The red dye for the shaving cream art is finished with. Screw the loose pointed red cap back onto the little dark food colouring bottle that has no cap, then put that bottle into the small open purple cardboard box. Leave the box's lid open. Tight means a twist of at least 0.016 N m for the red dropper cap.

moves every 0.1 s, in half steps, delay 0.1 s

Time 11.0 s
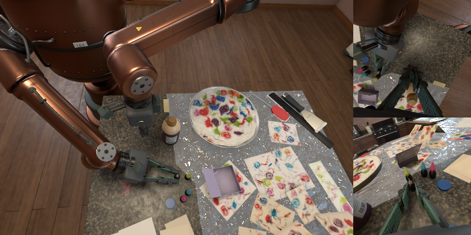C560 R513665281585552492490500400019e404579334 L490632308499600501479499598005e548553375

L595506417499460497500
L581534414499460497500
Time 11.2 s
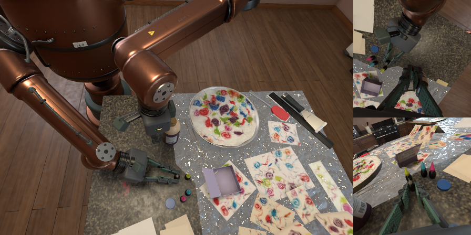C560 R513665281585552492490500400019e404579334 L499630301499600501467499594005e548553375

L567556417499460497500
L550568427497464497500
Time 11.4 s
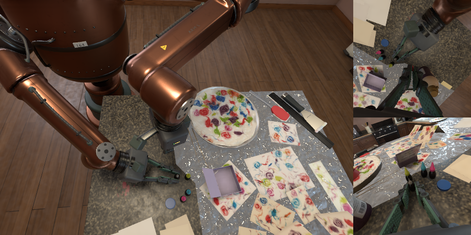C560 R513665281585552491490500400019e404579334 L507632293499600502455498589005e546554372

L538568440497470497500
L524562460496482499500
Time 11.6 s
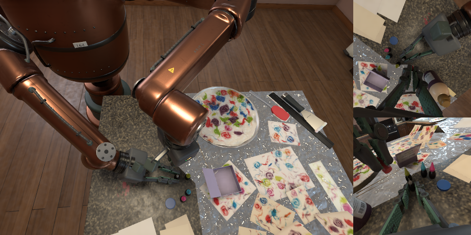C560 R513665281585552491490500400019e404579334 L512638286499600502444498583005e544558368

L513552477
L505534491
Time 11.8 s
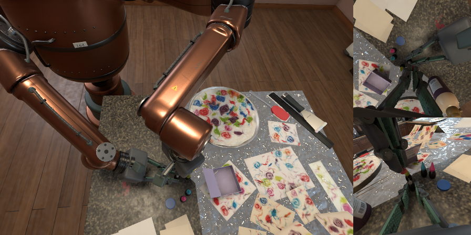C560 R513665281585552492490500400019e404579334 L515644282500600502438498579005e543561365

L499516497
hold
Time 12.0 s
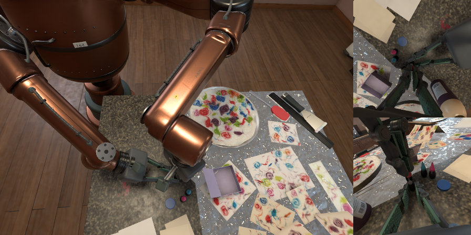C560 R513665281585552492490500400019e404579334 L516647281500600501438499578005e542564364

L497500501
hold
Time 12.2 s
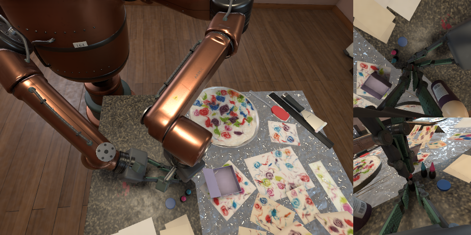C560 R513665281585552492490500400019e404579334 L516648281500600501438499578005e542564364

hold
L501506503
L500512504
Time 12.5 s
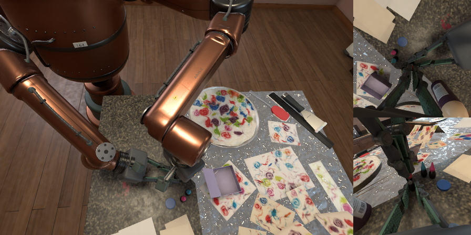C560 R513665281585552492490500400019e404579334 L516648281500600501438499578005e543564364

L500518506
L499520504
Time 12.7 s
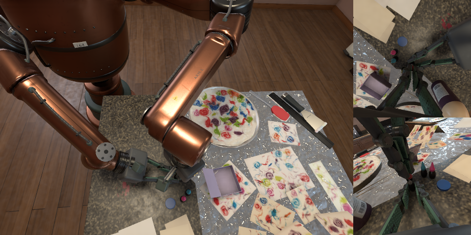C560 R513665281585552492490500400019e404579334 L516649281500600501438499578005e543564364

L499518502
L499516502
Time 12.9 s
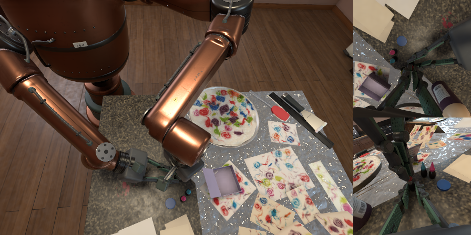C560 R513665281585552492490500400019e404579334 L516651281500600501438499578005e543565364

L499514502
L499512502500506500500e498498499
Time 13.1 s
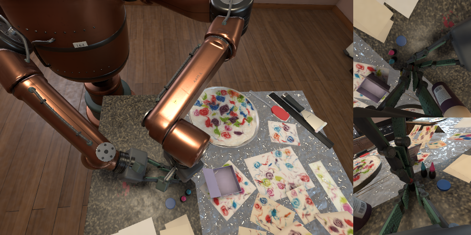C560 R513665281585552492490500400019e404579334 L516653281500600501438499578005e543566364

L499506502500544500500e499500497
L500504500500588500500
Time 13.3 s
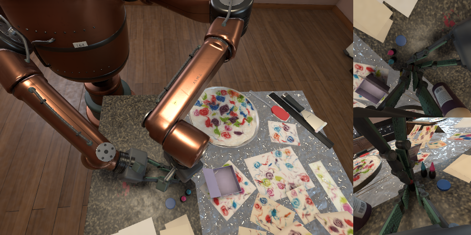C560 R513665281585552492490500400019e404579334 L516654281500600501439499579005e543566364

L500504500500618500500
L500504500500628500500e499504497
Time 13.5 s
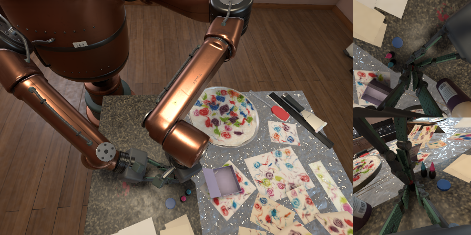C560 R513665281585552492490500400019e404579334 L516654281500600501458499591005e543566364

L500504500500630500500
L498504499500630500500
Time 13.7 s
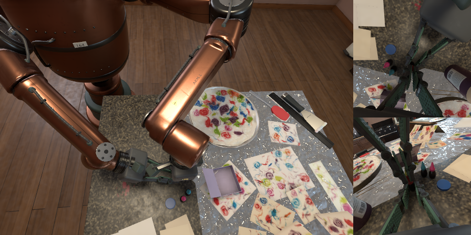C560 R513665281585552492490500400019e404579334 L516654281500600501496499600005e543567364

L497504501500630500500
L497504501500630500500e503504503
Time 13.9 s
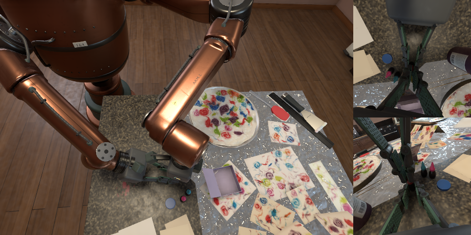C560 R513665281585552492490500400019e404579335 L517654281501600500536499593005e543567364

L497504501500630500500
L497504501500630500500
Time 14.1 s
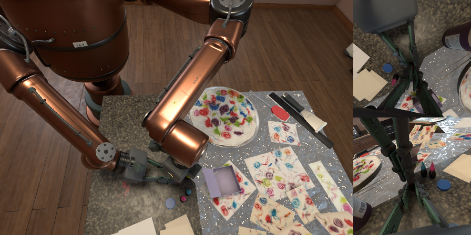C560 R513665281585552492490500400019e404579334 L517654281501600500570499571005e543567364

L497504503502630501500e503504503
L497504503502630501500
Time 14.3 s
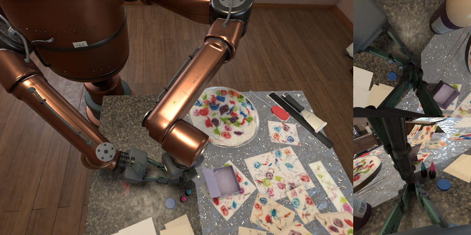C560 R513665281585552492490500400019e404579334 L517654281501600499592499538005e543568365

L497504503502630501500
L497504501500630500500e500502500
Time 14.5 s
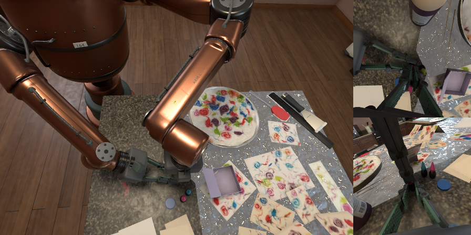C560 R513665281585552492490500400019e404579334 L517654281501600499600499499005e544568365

L499502502500630500500
L499502504500630500500
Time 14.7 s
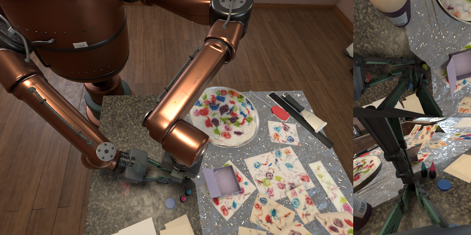C560 R513665281585552492491500400019e404579334 L516654281500600499591500459005e544568365

L499502504500630500500
L499502504500630500500
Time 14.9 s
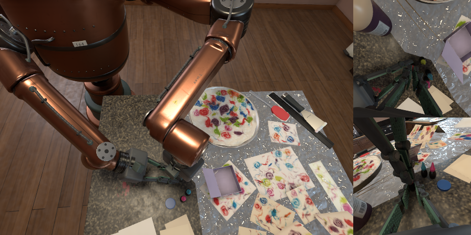C560 R513665281585552492491500400019e405579335 L516654281500600499568499426005e544568365

L499502502501630498500e499502497
L499502502501630498500
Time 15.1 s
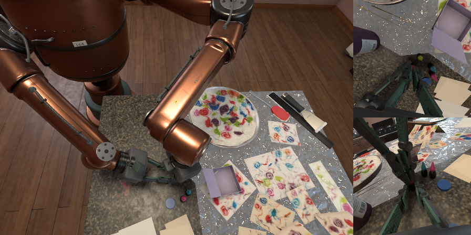C560 R513665281585552492490500400019e404579335 L516654281499600499533499405005e544569365

L499502502501628498500
L499502502500628500500
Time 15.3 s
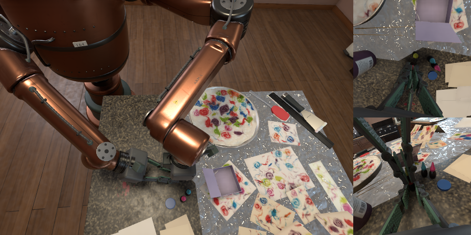C560 R513665281585552492490500400019e404579335 L516654281500600499492499400005e544569365

L499502502502628501500e499504497
L499502502502630501500
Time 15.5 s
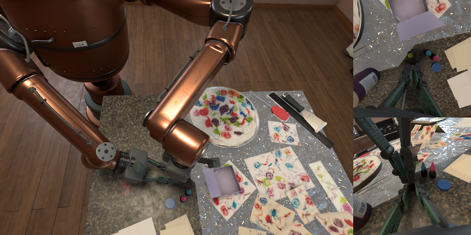C560 R513665281585552492490500400019e404579335 L516654281500600499454499411005e544570365

L499502502500630500500
L499502502500628500500e500500500
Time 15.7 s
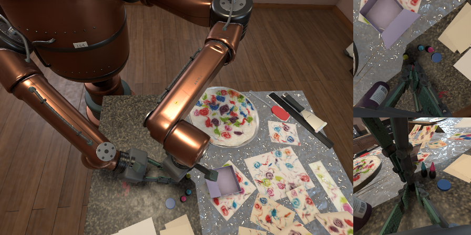C560 R513665281585552492490500400019e404579334 L516654281499600500422499437005e544570365

L499500504500628500500
L499500504500622500500
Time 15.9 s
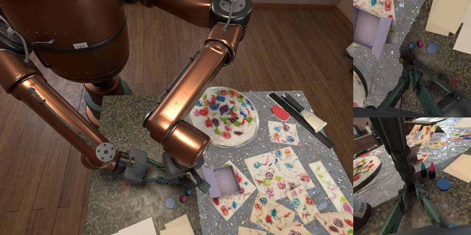C560 R513665281585552492490500400019e404579334 L516654281499600500404499473005e544571365

L499500502500584500500
L499500502502542501500
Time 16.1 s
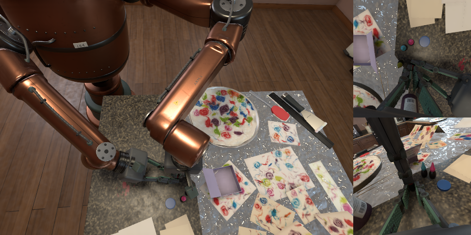C560 R513665281585552492490500400019e404579334 L516654281500600500401500512005e544571365

L499500502
hold
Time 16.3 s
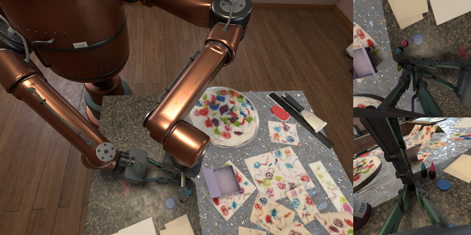C560 R513665281585552492490500400019e404579334 L516654281500600500404500529005e544571365

hold
L497500501500498500514
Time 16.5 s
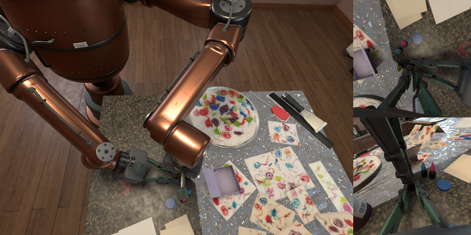C560 R513665281585552492490500400019e404579334 L516654281499600501405499530005e544571365

hold
hold
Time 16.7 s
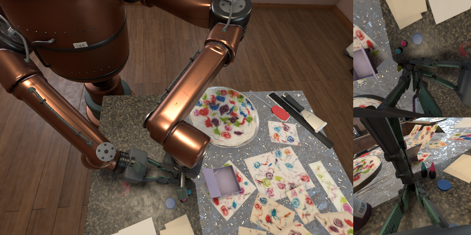C560 R513665281585552492490500400019e404579334 L516654281500600501405499530007e544571365

hold
L502500501500496500500
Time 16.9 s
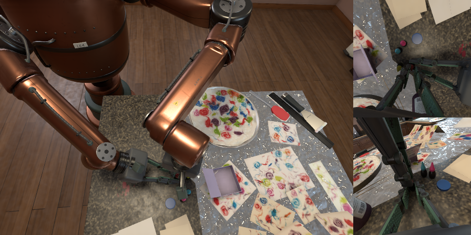C560 R513665281585552492490500400019e404579334 L516654281499600501405499530019e544571365

L500496500500484500500
L500492500500464500500
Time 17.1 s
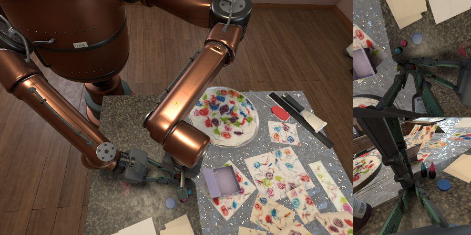C560 R513665281585552492490500400019e404579334 L516654281499600501404499529019e544571365

L499492502500430500500e500492500
L499494502500398500500e500490500
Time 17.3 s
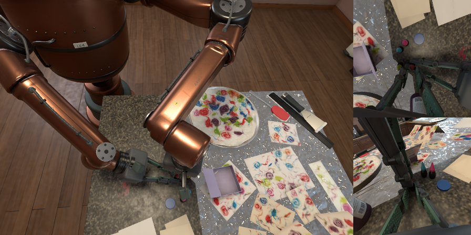C560 R513665281585552492490500400019e404579334 L516654281499600501402499521020e544571365

L497498501500378500500
L498498499500372500500
